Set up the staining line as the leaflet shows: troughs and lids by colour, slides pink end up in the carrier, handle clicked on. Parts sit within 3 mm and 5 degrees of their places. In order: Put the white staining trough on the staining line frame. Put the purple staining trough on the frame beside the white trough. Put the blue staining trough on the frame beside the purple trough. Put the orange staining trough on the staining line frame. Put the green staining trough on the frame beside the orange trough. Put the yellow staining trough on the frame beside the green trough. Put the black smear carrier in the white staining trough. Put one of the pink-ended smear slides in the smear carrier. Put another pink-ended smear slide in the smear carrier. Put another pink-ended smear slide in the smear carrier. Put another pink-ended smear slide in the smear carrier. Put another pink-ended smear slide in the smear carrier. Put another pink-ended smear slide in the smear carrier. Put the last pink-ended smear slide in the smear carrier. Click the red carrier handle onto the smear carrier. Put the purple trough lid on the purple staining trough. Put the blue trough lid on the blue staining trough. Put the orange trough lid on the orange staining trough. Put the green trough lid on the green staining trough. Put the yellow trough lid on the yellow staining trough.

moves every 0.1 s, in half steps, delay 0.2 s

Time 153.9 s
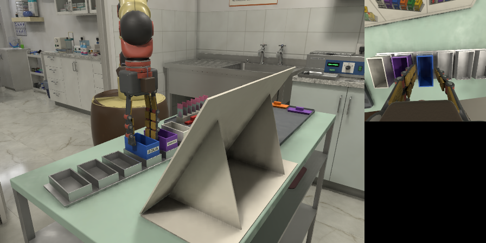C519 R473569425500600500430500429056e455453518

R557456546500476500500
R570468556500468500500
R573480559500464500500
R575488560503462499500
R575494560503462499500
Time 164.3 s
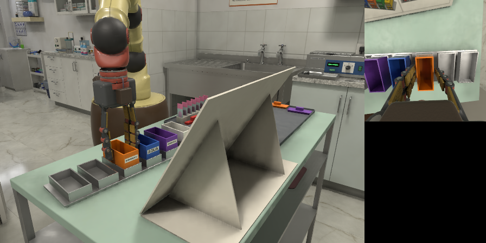C519 R460576412501600500430501429056e450461507

R499496504
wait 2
R499482502
R500466504
R502452507
R509446516500502500508
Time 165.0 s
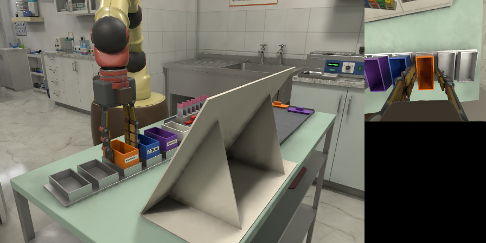C519 R460574412501600500430501429056e450460508

R527446534500510500500
R544452558500518500500
R557466574500526500500
R563476581502532501500
R566488582503534499500
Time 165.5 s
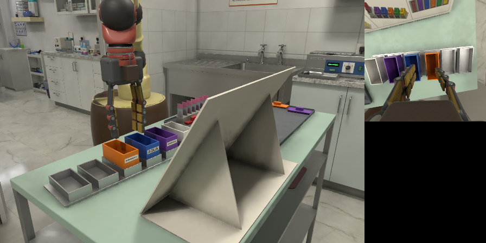C519 R467561421501600499423500436064e453450520

R566494582503534499500
R564498583503534499500
R564496583501534498500
R565496586501536498500
R566496584501536498500
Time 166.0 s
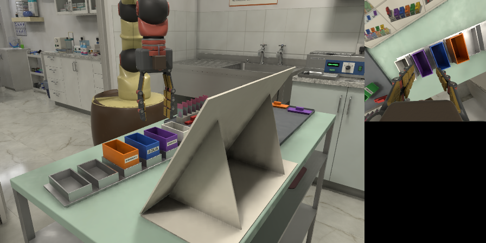C519 R485560442501600499407500463064e458443535

R566496584503534499500
R566496582503534499500
R566496582503534499500
R566496584501534498500
R566496584501534498500
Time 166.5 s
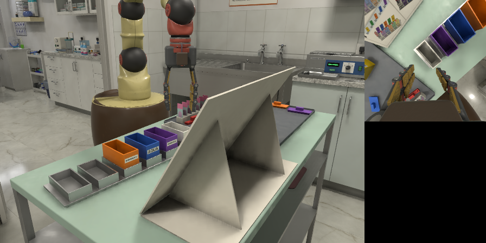C519 R503560465500600499400500496064e461439548

R566498584503534499500
R566500582503534499500
R564502582501532498500
R560504576501528498500
R553512568501524498500
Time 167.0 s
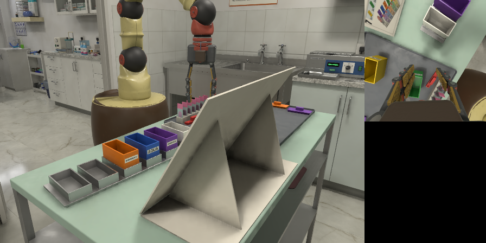C519 R521560487500600499404500527064e464437558

R541518553503516497500
R528520537503508497500
R514518519
R504514506
R499508502
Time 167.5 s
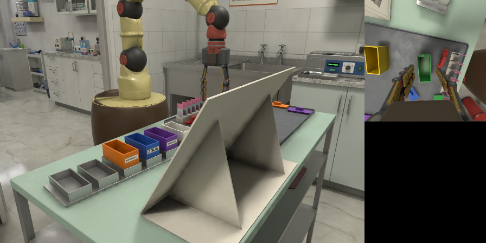C519 R533565501500600500409501542064e468437560

hold
hold
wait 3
R498498499
hold
hold
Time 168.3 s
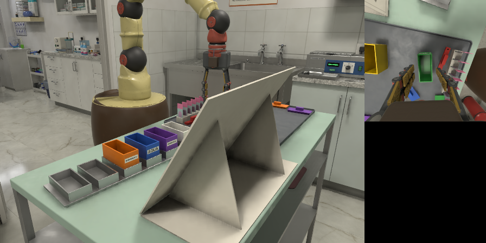C519 R533567502501600500409501542064e468438559

hold
R497508501498500499500
R497520503
R497530503
R497532501
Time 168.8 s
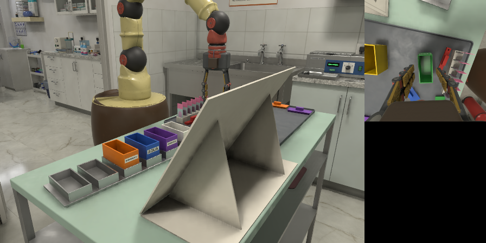C519 R533569502501600500409501542064e469438559

R497524501
R497512501
R497502501
hold
R499498502499500502473
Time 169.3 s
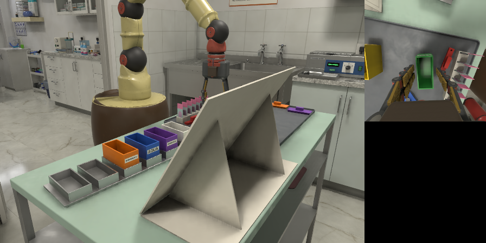C519 R533575501501600500409501542064e471440557

R499498502
hold
hold
hold
hold
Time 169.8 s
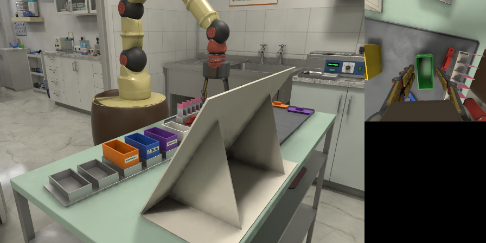C519 R533575501500600499409501542061e471440557

hold
hold
hold
hold
hold
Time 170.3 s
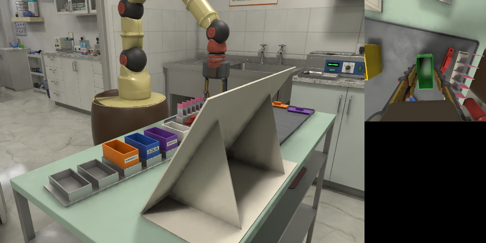C519 R533575501500600499409501542045e471440557

hold
R497482501
R495464496
R481442482499494497500
R467428463499488497500
R450430446501482498500
R441444431500476500500
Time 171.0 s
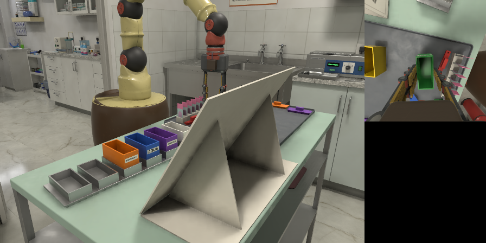C519 R529565497502600499408502538045e466437560

R434458422500472500500
R433466420500470500500
R431472419498470499500
R429478420498470499500
R427486419498470499500
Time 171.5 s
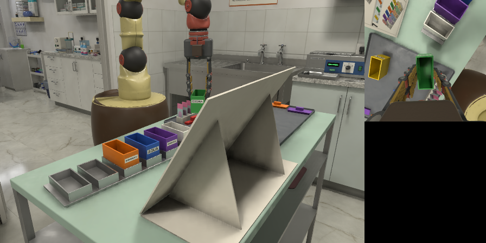C519 R512554477504600500401504513045e460436555

R427490417498470499500
R429494418497470501500
R429496420496470500500
R429496420496472499500
R429496420496472499500
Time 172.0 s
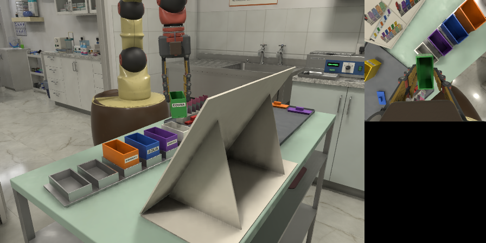C519 R493552454506600501401506485045e457439544

R427498417498470499500
R427498417496470499500
R429498418496472499500
R429498420496472499500
R429496420496470499500
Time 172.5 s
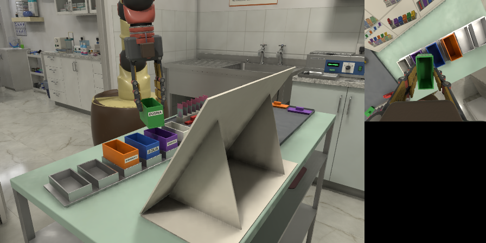C519 R474552432508600501409508459045e452445528

R429498418496470499500
R429504418496472499500
R430512421496472499500
R436524427496476499500
R446534440496482499500
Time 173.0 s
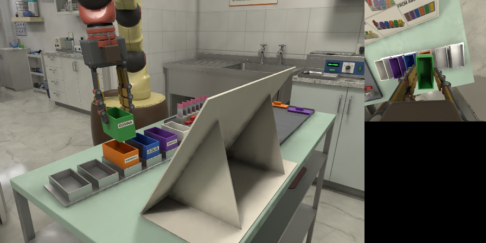C519 R455553409510600502424509436045e445457509

R464542462
R481544482497496501500
R494534498
R499520502
R501506503
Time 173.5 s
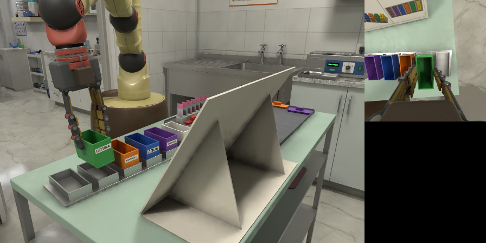C519 R446564399510599502430508429045e441467499

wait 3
R499496504
hold
hold
R498494506
hold
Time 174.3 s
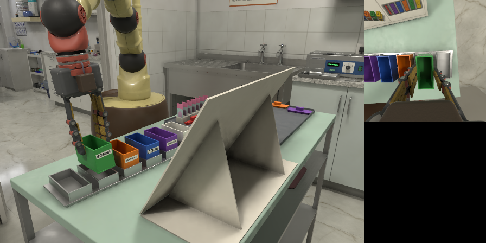C519 R446566399510600502430508429045e441467499

hold
hold
R501506503
R502514501501502498500
R501514503
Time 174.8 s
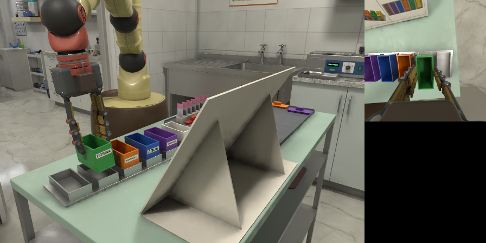C519 R446566399510600502430508429045e441467499

R499506502500500500500
R496502505
hold
R495498502
R495498502499500502500
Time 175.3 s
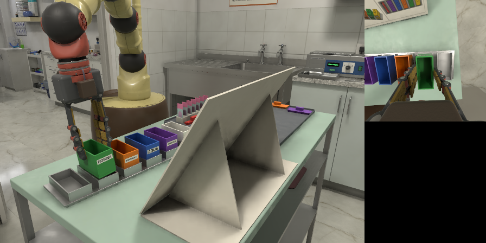C519 R446569399510599502430509429045e441468498

R500500504497500507500
R506502507495500513500
R507508505495500513500
R505514504
R501518503499500502500
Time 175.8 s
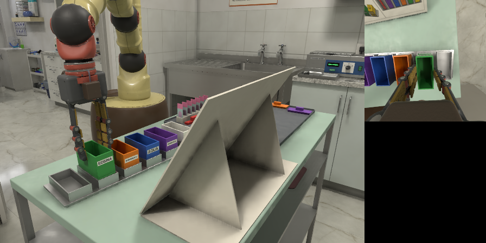C519 R447571400503600499429501429045e444467500

R499514502
R499510502
R500504504
hold
hold
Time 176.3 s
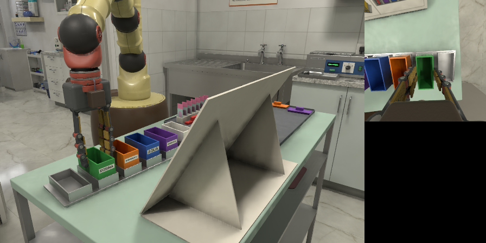C519 R447575400501600499429500429045e444468499

hold
R499500502501500498515
R499500502501500498511
hold
hold
hold
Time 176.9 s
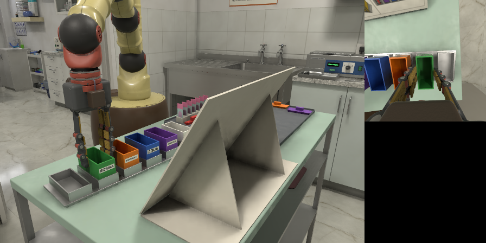C519 R447575400502600500430501429047e444469498

R499494504
hold
hold
hold
R499482502
R499466504
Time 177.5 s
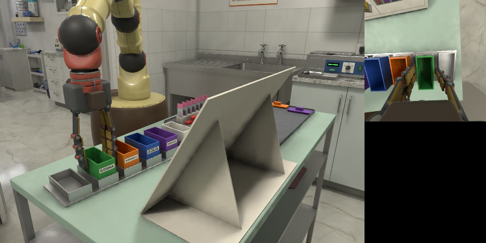C519 R448575400502600500430501429056e444469499

R504450506
R512446513500502500508
R536448529500510500500
R561454548500516500500
R577468561500524500500
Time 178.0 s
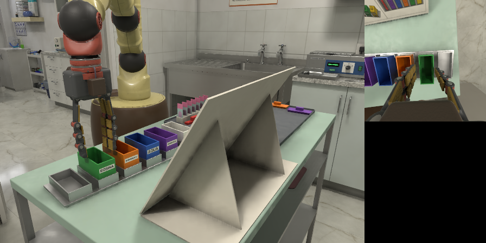C519 R450565401502600499429501430056e446463504

R584478564500528500500
R586490566502532501500
R584492564503532499500
R586496564503532499500
R587496563501532498500
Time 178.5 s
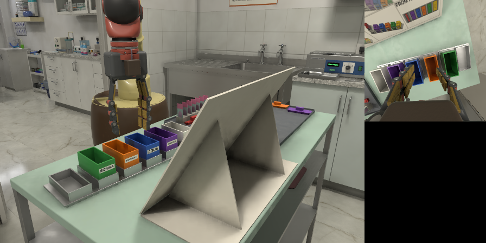C519 R472560417501600499413500450064e455453516

R589496563501530498500
R587496563503530499500
R588496561503532499500
R590496560501532498500
R590496560501532498500
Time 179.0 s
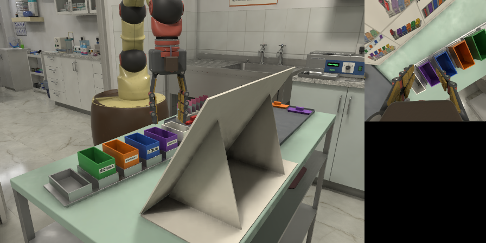C519 R496560434501600499403500477064e464449526

R591496558501532498500
R592496556501532498500
R592496556501530498500
R592496556501530498500
R592496556501532498500
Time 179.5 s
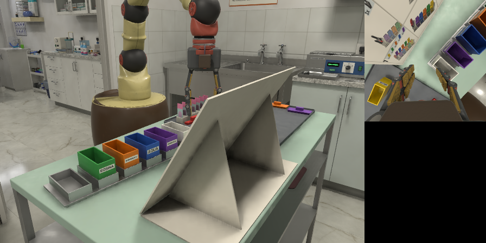C519 R521560449501600499400501508064e473447533

R593496554501532498500
R593496552501532498500
R594498550501532498500
R592502550501530498500
R587506547501526498500
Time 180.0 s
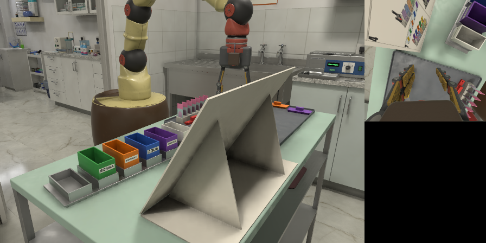C519 R546560463500600499407501537064e484449537

R577510544501520498500
R562516533501514498500
R542520523
R521518513
R504514506
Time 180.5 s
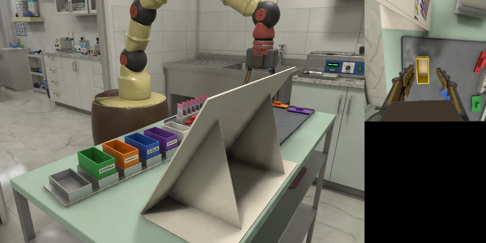C519 R567563474500600500416500554064e494454538

R499506504
hold
hold
hold
hold
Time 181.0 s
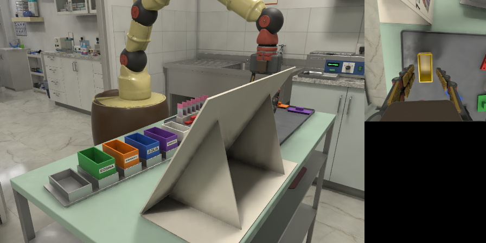C519 R569567474501600500416501554064e495455538

hold
R497496501
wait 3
R499508502501502498500
R497520501
R497530503
R497532503
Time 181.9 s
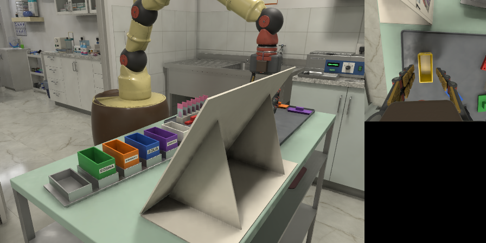C519 R569568474501600500416501555064e495456537

R499526502
R499514502
hold
R497498503
R497496503500500500473
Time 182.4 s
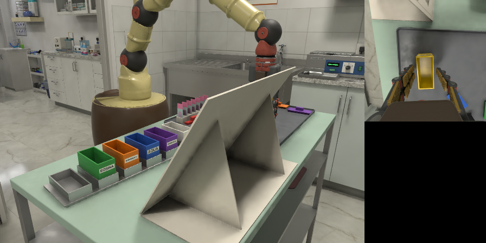C519 R569575474501600500416501555064e497458536

hold
hold
hold
hold
hold
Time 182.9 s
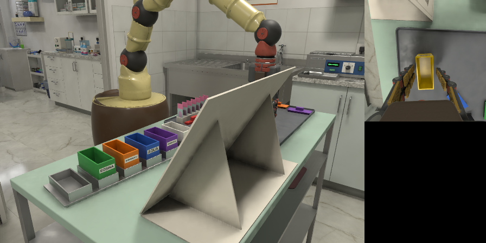C519 R569575474501600500416501555056e497458535

hold
hold
hold
hold
R499482502
R496466500
